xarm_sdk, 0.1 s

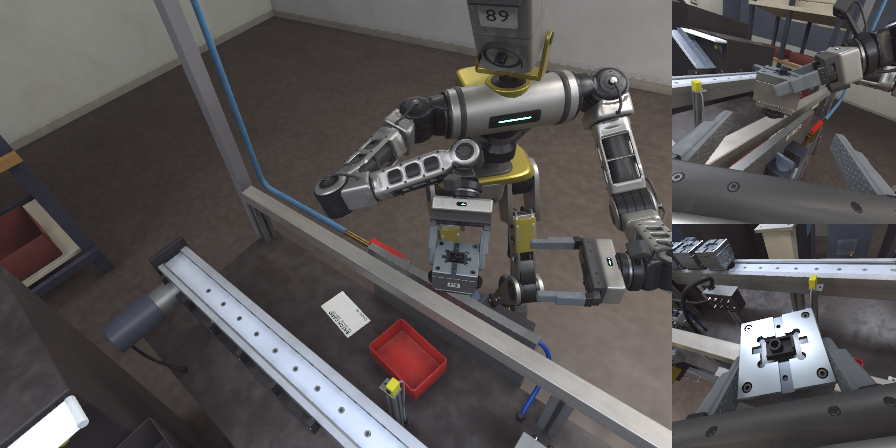R 461 -215 317, 79 -26 -56, -31 -95 0, 80. L 493 -68 303, -25 -96 -9, -97 25 0, 110. Camera 962 -362 967, -70 -9 -71, 4 99 -16
right.set_servo_cartesian([461.2, -215.5, 317.3, 180.0, -56.2, -18.0])
right.set_gripper_position(618)
left.set_servo_cartesian([492.8, -67.9, 302.8, 178.3, -85.1, -102.9])
left.set_gripper_position(850)

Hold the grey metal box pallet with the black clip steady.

right.set_servo_cartesian([458.9, -186.4, 320.0, 180.2, -56.6, -15.6])
right.set_gripper_position(541)
left.set_servo_cartesian([492.3, -67.7, 303.8, 179.2, -85.1, -103.8])
